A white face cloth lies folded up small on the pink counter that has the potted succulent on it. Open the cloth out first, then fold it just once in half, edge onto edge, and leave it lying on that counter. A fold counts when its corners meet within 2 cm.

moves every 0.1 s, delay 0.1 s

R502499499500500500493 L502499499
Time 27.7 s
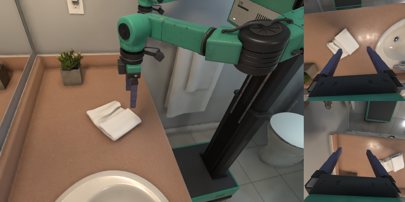C541 R498607482500600500525500403080e565542517 L491606372500600500525500403080e559537341

R496496485499498501500
R486492464498495503487 L502499499500500500491
R480489449498492504500 L510493489500506500500
R479488445498491505493 L524482473500515500490
R479488444498492505500 L534474462501521500500
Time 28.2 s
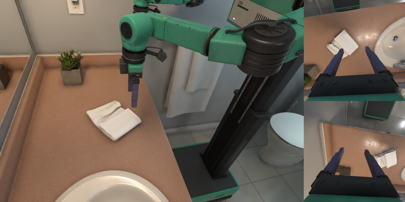C541 R491604467496600497533498406060e558549509 L494604370500600499519499402061e560536339

R481487445498492505494 L538472459501523500491
R481487446498492506500 L539473460500524500500
R479489447497492506493 L538473462500524499491
R478489448497491505500 L537472463500524498500e536483474
R478489448497491505494 L536472462500524499490
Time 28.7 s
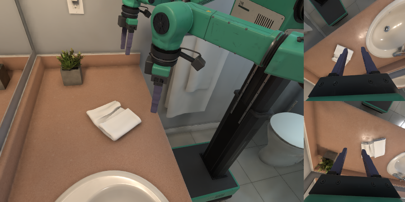C541 R478597437489599492548499412047e544555489 L512589347499600500476500403043e578530316

R478489447497492505500 L536473461500523499500
R479489446497492505493 L537473461500523499491
R479489447496492506500 L537473461500524499500
R479489448496492506500 L537473462499523499500
R485492462497494504500 L528479473499517499500
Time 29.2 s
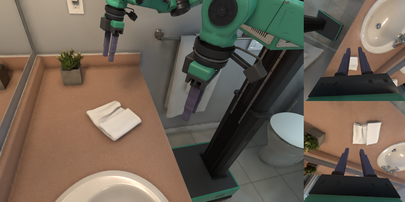C541 R465592409482597486561499421034e533548466 L530575326499600501437499423024e601522306

R494496484 L514490489
L503497499
hold
R499501504
R501500501500500501500
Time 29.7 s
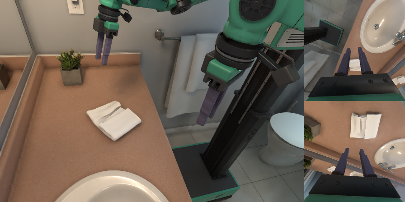C541 R461590402481597484564500423034e532544456 L535571320500600500429500430024e608520304

R502499500 L503499500
L504498500
hold
hold
hold
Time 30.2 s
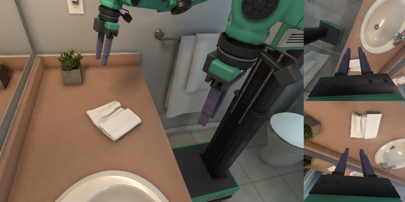C541 R462590401480597484564501423034e532544457 L536571320499600500429500430024e609520304

hold
hold
Re495490506
Re491482512
R501499502e491479511
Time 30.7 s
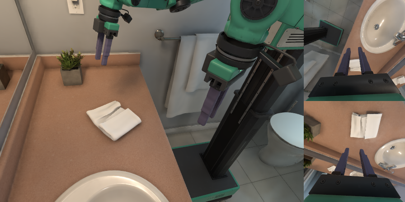C541 R461590401480597484564501423034e531543458 L536571320500600500429500430024e609520304

Re492477509
Re493476507
Re495477505
Re496478502
Re497477500
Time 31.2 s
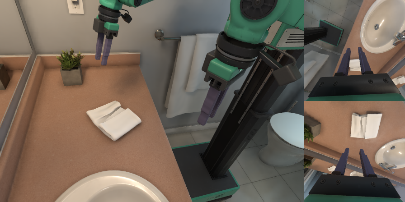C541 R461590401480597484564501423034e527531464 L536571320500600500429500430024e609520304

Re498476498
Re499477496
Re500478493
hold
hold
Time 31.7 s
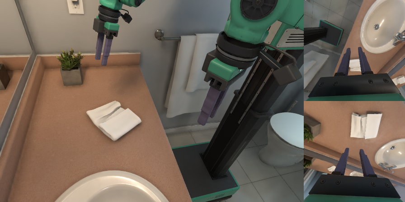C541 R461590401480597484564501423034e526518463 L536571320500600500429500430024e609520304

hold
hold
R501501502 L501500501
R501504502e500506498 L501504501e497504500
R502509501e500511498 L501510501e497510500
R502515501e500517498 L501515501500501500500e497516500
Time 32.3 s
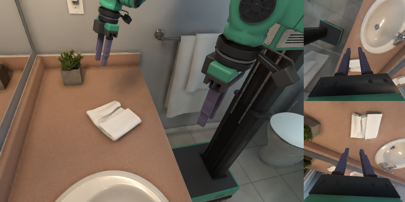C541 R461592401480597484564500423034e526518463 L536573320500600500429500430024e609521304

R501519501e500521498 L501519501e498520500
R501524501e500523497 L501524501500500500500e498522500
R501523501e500523497 L501523502e498521500
R501520502e500522498 L501520502e498520500
R501518502e500521499 L501519501e498521500
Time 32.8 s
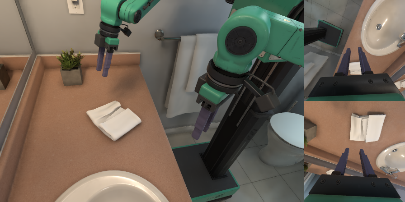C541 R461604401480597484564500423034e526529463 L536585320500600500428500430024e609531304

R501519501e500522498 L501519501e498521500
R501518501e500521498 L501518501e498520500
R502519501e500520498 L501519501e498519500
R502519501e500519498 L501519501e498519500
R501518501e500519498 L501517501e498519500
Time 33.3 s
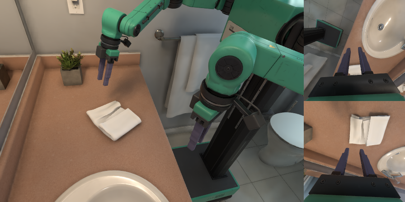C541 R461615401480597484564501423034e526540463 L536596320500600500429500430024e609542304

R501516501e500519498 L501516501e498519500
R501516501e500519498 L501516501e498519500
R501517501e500519498 L501516501e497519500
R501518501e500520498 L501518501e497519500
R501518501e500520499 L501519501e498519500
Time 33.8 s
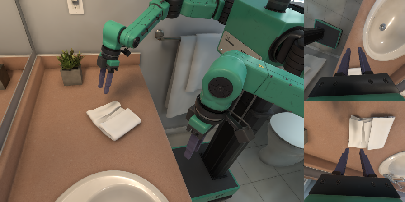C541 R461625401480597484564500423034e526550463 L536605320500600500429500430024e609552304

R501518502e500519499 L501518501e498518500
R501515502e500518499 L501515502e498517500
R502515501e500518498 L501515502e497517500
R502517501e500519498 L501516501e497518500
R501517501e500520498 L500517501e497520500
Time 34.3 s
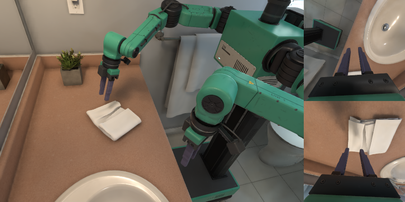C541 R462634401480597484564500423034e526559463 L536615320500600500429500430024e609562304

R500515501e500519499 L501515501e497521500
R501510501e500514499 L501510501e497516500
R501504501 L501505501
hold
hold
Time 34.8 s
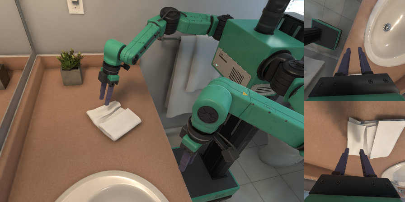C541 R461640401480597484564500423034e526567463 L536621320500600500428500430024e609570304

hold
hold
R502508503
R502517504
R502520504
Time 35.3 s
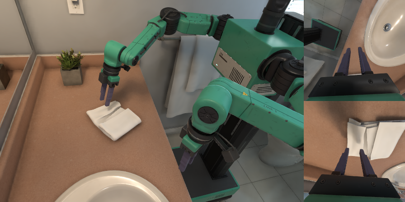C541 R462641402480597484564501423034e526568463 L536621320500600500429500430024e609570304

R502520504
R501519504
R501518504
R501511503
hold
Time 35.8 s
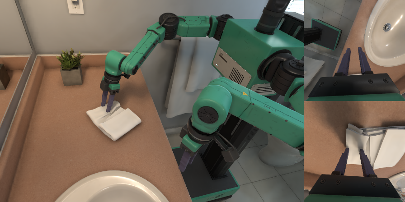C541 R462653403480597484564500423034e526573463 L536621320500600500428500430024e609570304

hold
hold
R501504502
R501505502
R501505502
hold
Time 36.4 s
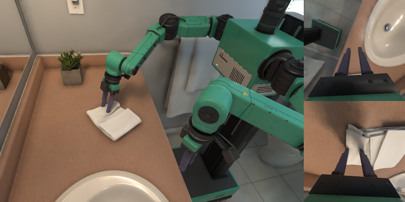C541 R462653403480596483564500423034e526574463 L536621320500600500429500430024e608570304

hold
R501505502500500500497
hold
hold
R501504502501500500497
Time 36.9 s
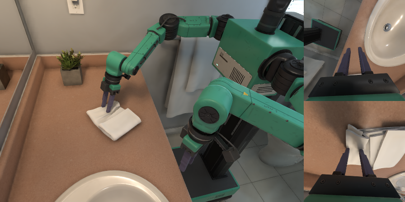C541 R462653403480596482564500424031e526574463 L536621320500600500429500430024e608570304

hold
R501505502501500499497
hold
R500504503501500500497
hold
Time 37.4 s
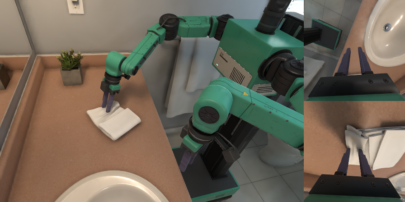C541 R462653403480596483565499424023e526574463 L536621320500600500428500430024e608570304

R500504503501501500497
hold
R501504503501500500497
hold
R500504503501500500497
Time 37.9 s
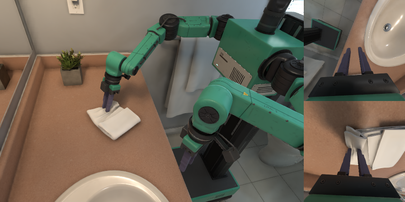C541 R462653403480596483564500423018e526574463 L536621320500600500429500430024e608570304

hold
R501504503500500500497
hold
R500504503501500500497
hold
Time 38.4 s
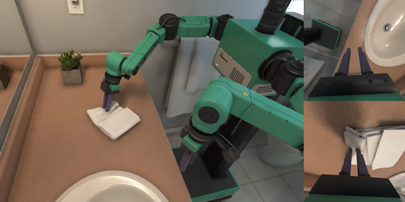C541 R462653403480596483564500423012e526574463 L536621320500600500429500430024e608570304

R501504503501500500497
hold
R501504503500500499497
hold
R501504503501501500500
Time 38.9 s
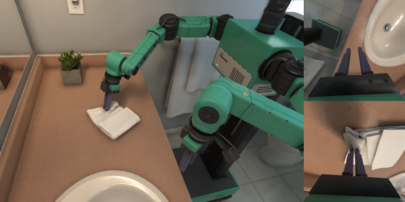C541 R462653403480596483565499424005e526574463 L536621320500600500429500430024e608570304

hold
hold
R501504503500500499527
hold
R501504502501500500500
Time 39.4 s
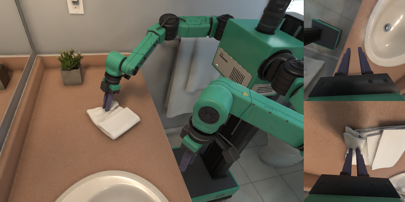C541 R462653403480596483564500423026e526574463 L536621320500600500429500430024e608570304

hold
R501502501500500499500
R496492501494499494500
R491482502490498490500
R493484502492499493500
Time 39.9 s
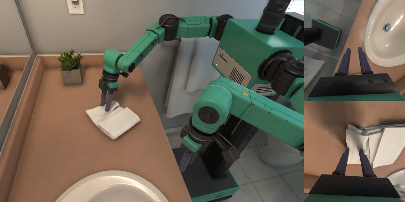C541 R460651404485596478564492424032e526574462 L536621320500600500429500430024e608570304

hold
R502497501499500500500
hold
hold
hold
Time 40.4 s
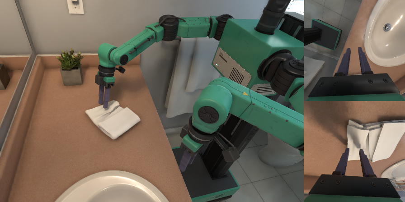C541 R459648404489596472565486425032e526574461 L536621320500600500429500430024e609570304

hold
R502499502
hold
R502498502
hold
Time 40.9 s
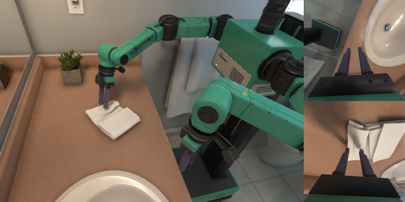C541 R459648404489596472565486425032e526574462 L536621320500600500428500430024e609570304

hold
hold
R498507504 L501499501
R495514507
R496517506
R499516503
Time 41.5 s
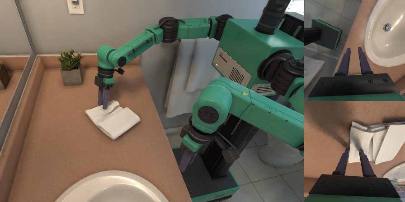C541 R458652406489596472565485425032e526576460 L536621320500600500429500430024e609570304

R501509501
R502504501
hold
hold
R501504501501500500497
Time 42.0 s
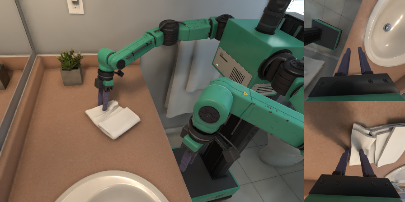C541 R457655406489595472565486425032e527579458 L536621320500600500429500430024e609570304

hold
hold
R501504502500500500497
hold
R501504502500500500497
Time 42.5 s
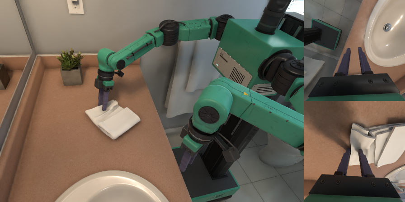C541 R457655406489595472565486425027e527579458 L536621320500600500429500430024e608570304

hold
R501504502501500500497
hold
R501504503501500500497
hold
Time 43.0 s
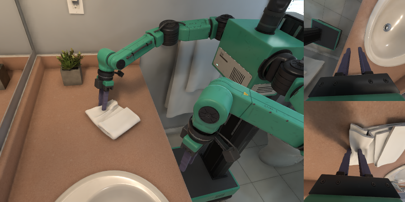C541 R457654405489595472565485425019e527579458 L536621320500600500429500430024e608570304

R501504503501500500497
hold
R500504503501500500497
hold
R501505503501500500497
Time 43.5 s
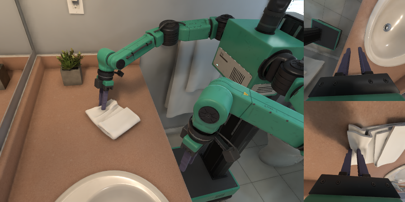C541 R457654405489595472565485425014e527579458 L536621320500600500428500430024e608570304

hold
R501505503501500500497
hold
R501505503501500500497
hold
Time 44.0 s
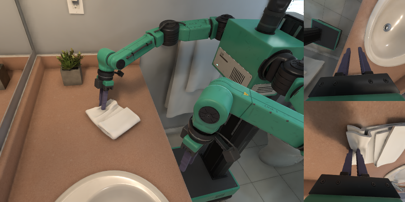C541 R457654405489595472565485425010e527579458 L536621320500600500429500430024e608570304

hold
R507480494500502501500e496484513
R514456485500504502500e495470522
R518443481500505503500e498465517
R520439479500505503500
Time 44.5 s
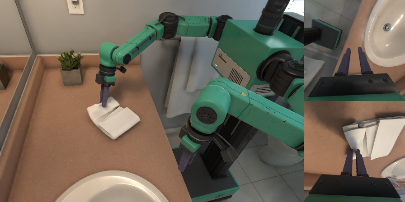C541 R460643401486595472562487423009e526572463 L535621320500600500428500430024e608571304

R522440478499506502500
R521442476498506501500
R523445472497506500500
R526449468496507499500e505475486
R529453465495508498500e506477482
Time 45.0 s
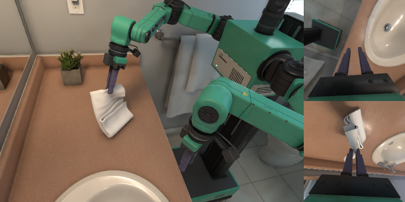C541 R471612386480594471554486417009e527557465 L536621320500600500429500430024e609571304

R532456462494508497500e507481480
R533459461493509496497e508484478
R533460460493509496500e509486475
R532461460492509496500e511485474
R530465464493508496500
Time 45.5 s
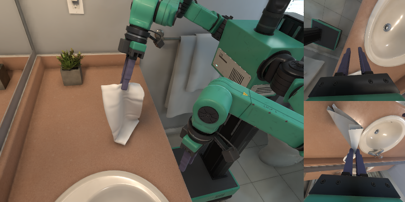C541 R487590364480591464538474412007e531546454 L536621320500600500429500430024e608570304

R522483483497507496500
R512506505501505495500
R499528527504503495500
R490542540507501496500
R487547546508500496500e489514523
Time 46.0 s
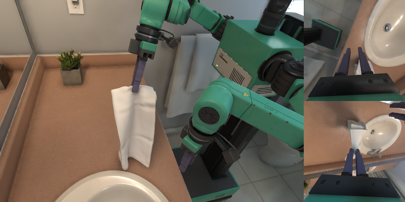C541 R494591363484593466527471408007e533544451 L536621320500600500429500430024e608570304

R488547545509500496500e492513521
R489546544510500496500e493516517
R489546544510501496500e494517515
R489547545509501496500e495516514
R488547546509500496500
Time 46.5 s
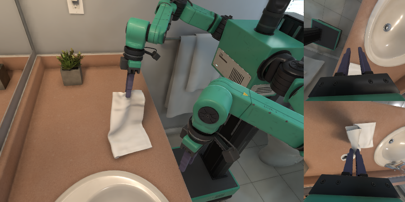C541 R487617387491598482525484404007e528552463 L536621320500600500429500430024e609570304

R488546545510500496500
R488546544510500496500
R489544542508500497500
R490541540507500498500
R491535535504500499500e499512505
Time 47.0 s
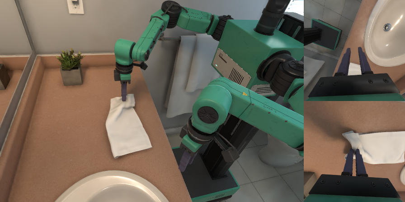C541 R481643411499600497525497403007e527562469 L536621320500600500428500430024e609570304

R493528528502500500517e500510506
R496515516
R500505506
hold
R501496500500499500500
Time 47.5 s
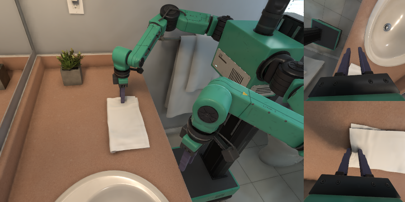C541 R479653420500600500525500403024e527567473 L536621320500600500429500430024e608571304

R502481502500495500500
R504467504500489500500
R507472504500481500500
R510487503500475500500
R510497502500472500500e501497505
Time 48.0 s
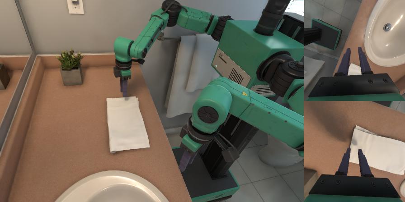C541 R481643421500600500545500411024e528563476 L536621320500600500428500430024e608571304

R509500502500472500500e501497504
R510501501500473500500
R510501501500473499500 L499501504500501500500
R510501502500472499500 L487510520500507500500
R510502502500472500500 L475522536500514500500
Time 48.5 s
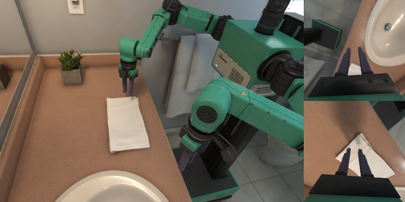C541 R485643422500600500581500441024e529562480 L535621321500600500428500431024e608571304

R509503502500473500500 L469527544500517500500e459510508
R508503502500473500500 L468527546500517500500e457510512
R510503502500473500500 L469527546499517501500e457512516
R511502502500472500500 L469528545500518501500
R511502501500472500500 L469527545500518501500
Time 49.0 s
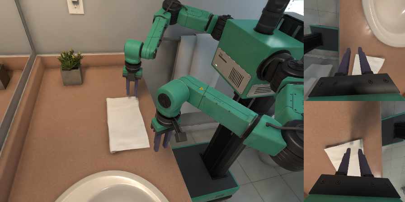C541 R491645422500600500600500495024e529563483 L519637346501600500410501457024e587576310

R510502501500475500500e501498502 L471525542500516501500
R506501501500484500500 L482516527500510502500
hold
hold
hold
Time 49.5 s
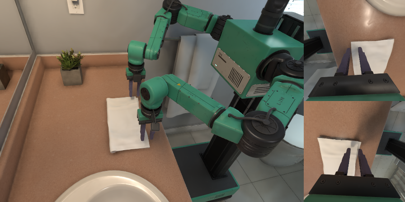C541 R493646422500600500597500525024e530563484 L509646360500600500403500475024e573582321

hold
hold
L499500501
hold
hold
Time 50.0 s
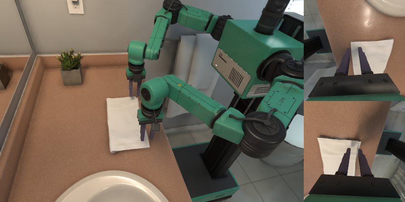C541 R494646422500600500597500525024e530563484 L509646360500600500403500475024e573582321

L501499500
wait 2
R495509503 L497510498
R491519505 L494520496
R493520503 L496522496
R498514501 L499518498500500500500
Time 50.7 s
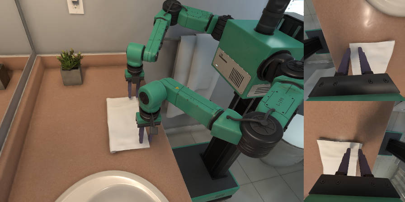C541 R492650423500600500597500525024e529565483 L507650359500600500403500475024e572584322

R501506500 L501510500
R502501500
hold
R500501501500500500496 L501502500500500500496
hold
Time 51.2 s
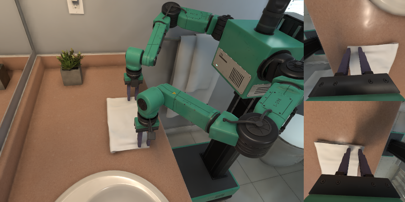C541 R491653423500600500597500525024e529567482 L507655359500600500403500475024e572585323

R501500500500500500496 L501502500500500500496
R501500500500500500496 L501502500500500499496
L502502500500500499496
R500500500500500500496 L502502500500500500496
L502502500500500500496
